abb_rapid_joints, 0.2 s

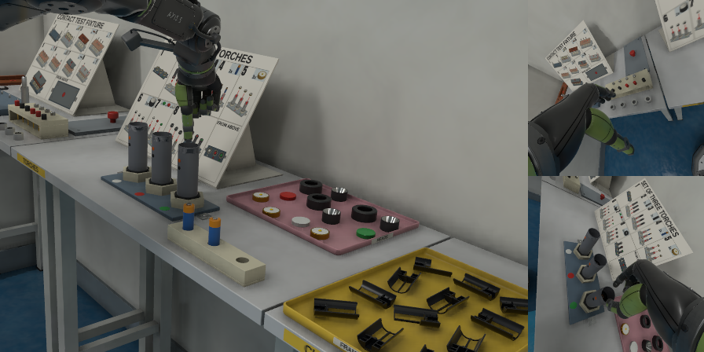R joints 48 113 -61 117 120 -41 -35, 336 -443 149, 2 -1 -100, 87 50 1, 15, tips 15 26 124, 15 69 125, 6 43 71, -10 41 62, -22 40 56. L joints 87 67 -77 140 62 -86 72, 390 215 182, 0 -1 -100, -100 0 0, 96, tips 15 12 123, 21 -106 124, 4 -106 125, -13 -107 122, -28 -104 102. Torso joints 380. Base. Camera -569 -1053 422, 85 43 -31, 47 -88 7
T_ROB_R: MoveAbsJ [48.5,113.3,-60.5,116.9,119.9,-40.9,-35.3], vmax, fine, tool0;
T_ROB_R: g_MoveTo 15.2;
T_ROB_R: Set_thumb [14.8,25.7,124.1];
T_ROB_R: Set_index [15.5,68.5,125.4];
T_ROB_R: Set_middle [6.2,43.3,70.7];
T_ROB_R: Set_ring [-10.4,41.2,62.2];
T_ROB_R: Set_little [-22.2,40.1,55.7];
T_ROB_L: MoveAbsJ [87.2,67.2,-77.0,139.9,62.0,-85.7,72.2], vmax, fine, tool0;
T_ROB_L: g_MoveTo 96.0;
T_ROB_L: Set_thumb [15.0,12.0,123.1];
T_ROB_L: Set_index [21.1,-105.7,124.2];
T_ROB_L: Set_middle [4.0,-106.2,125.3];
T_ROB_L: Set_ring [-12.6,-106.9,121.5];
T_ROB_L: Set_little [-28.1,-104.4,102.2];
Set_torso [380.2];
Set_base [0.0,0.0,0.0];

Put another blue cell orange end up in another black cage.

T_ROB_R: MoveAbsJ [51.5,115.7,-62.5,115.6,124.2,-44.0,-40.8], vmax, fine, tool0;
T_ROB_R: g_MoveTo 15.6;
T_ROB_R: Set_thumb [14.9,25.0,124.1];
T_ROB_R: Set_index [15.4,68.5,125.3];
T_ROB_R: Set_middle [6.2,43.2,72.5];
T_ROB_R: Set_ring [-10.4,41.1,64.1];
T_ROB_R: Set_little [-21.7,39.8,57.1];
